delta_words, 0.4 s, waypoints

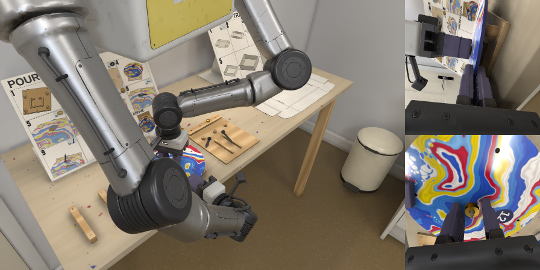R -84 579 599, 1 100 0, -95 1 31, 29. L -21 597 532, -68 0 73, 0 100 0, 4. Base. Camera 624, 1 63 78, 100 -1 0

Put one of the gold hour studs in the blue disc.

R left 2 up 25 away 9 tipaway 0 close 8 L left 1 away 1 tipaway 0 close 4 B500500500
